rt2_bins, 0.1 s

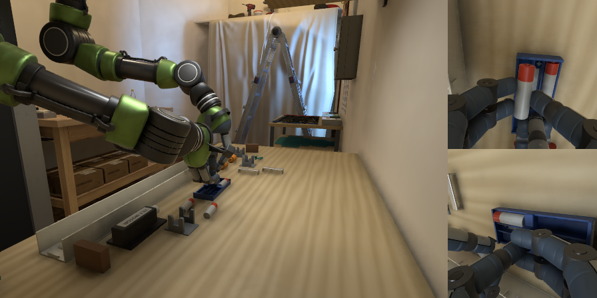R 390 169 43, 7 62 -78, -9 -78 -62, 0, tips 0 -4 144, 12 -2 144, -12 -1 143. L 378 215 54, -1 -11 -99, 99 -12 0, 9, tips 0 14 145, 12 -12 146, -12 -12 146. Base. Camera 567 -397 246, -24 94 -22, 97 25 0

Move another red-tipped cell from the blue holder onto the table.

0 128 128 128 128 128 128 255 128 128 128 128 128 128 128 128 128 131 142 128 135 126 122 255 128 128 128 128 128 128 128 128 128 128 128 128
